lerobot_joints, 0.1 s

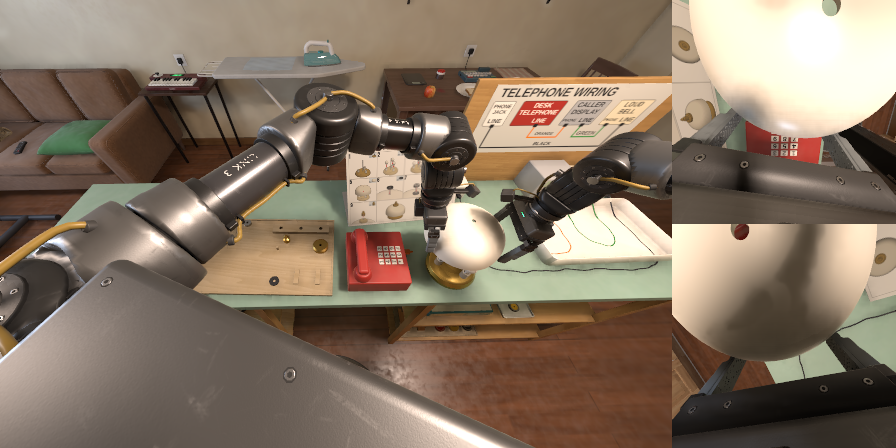R joints 104 28 -128 80 -53 25 -137, 600 -260 187, -4 19 -98, 98 21 0, 110. L joints 92 -8 -102 65 -69 8 -93, 561 -79 186, 3 -19 -98, -98 -21 1, 110. Torso joints 816. Base. Head 22 53. Camera 120 27 704, 56 23 -80, 37 -93 0
{"right_j1.pos": 103.5, "right_j2.pos": 28.4, "right_j3.pos": -127.6, "right_j4.pos": 80.4, "right_j5.pos": -52.7, "right_j6.pos": 25.1, "right_j7.pos": -136.8, "right_grip.pos": 100, "left_j1.pos": 91.7, "left_j2.pos": -7.7, "left_j3.pos": -102.3, "left_j4.pos": 64.8, "left_j5.pos": -68.5, "left_j6.pos": 8.3, "left_j7.pos": -93.4, "left_grip.pos": 100, "t1.pos": 816.3, "forward.pos": 0.0, "left.pos": 0.0, "turn_left.pos": 0.0, "pan.pos": 21.8, "tilt.pos": 52.8}

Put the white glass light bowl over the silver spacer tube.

{"right_j1.pos": 102.1, "right_j2.pos": 29.8, "right_j3.pos": -129.4, "right_j4.pos": 77.0, "right_j5.pos": -51.3, "right_j6.pos": 27.2, "right_j7.pos": -140.6, "right_grip.pos": 100, "left_j1.pos": 90.3, "left_j2.pos": -13.7, "left_j3.pos": -104.1, "left_j4.pos": 56.0, "left_j5.pos": -66.0, "left_j6.pos": 9.7, "left_j7.pos": -95.8, "left_grip.pos": 100, "t1.pos": 816.5, "forward.pos": 0.0, "left.pos": 0.0, "turn_left.pos": 0.0, "pan.pos": 21.9, "tilt.pos": 52.7}
